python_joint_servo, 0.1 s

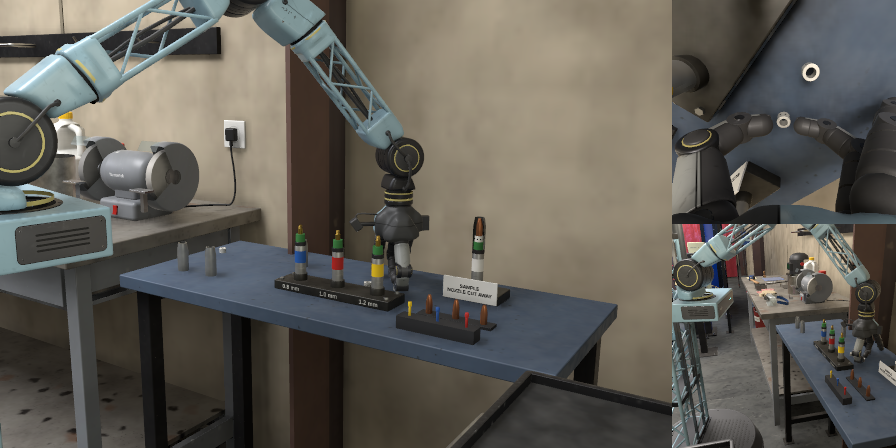R joints 7 53 -13 90 16 39 -79, 771 -203 10, 1 0 -100, 63 78 0, 24, tips 0 -25 157, 30 120 161, 0 22 159, -30 124 158. Torso joints 559. Camera -339 -1160 449, 68 70 -20, 72 -69 0
arm.servo_j([0.126, 0.918, -0.222, 1.574, 0.282, 0.674, -1.376])
arm.gripper.move(0.024)
arm.move_thumb(0.000, -0.025, 0.157)
arm.move_index(0.030, 0.120, 0.161)
arm.move_middle(0.000, 0.022, 0.159)
arm.move_ring(-0.030, 0.124, 0.158)
torso.move(0.559)

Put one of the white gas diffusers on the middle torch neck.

arm.servo_j([0.127, 0.922, -0.220, 1.575, 0.283, 0.666, -1.377])
arm.gripper.move(0.017)
arm.move_thumb(0.000, -0.021, 0.158)
arm.move_index(0.030, 0.125, 0.156)
arm.move_middle(0.000, 0.018, 0.160)
arm.move_ring(-0.030, 0.126, 0.157)
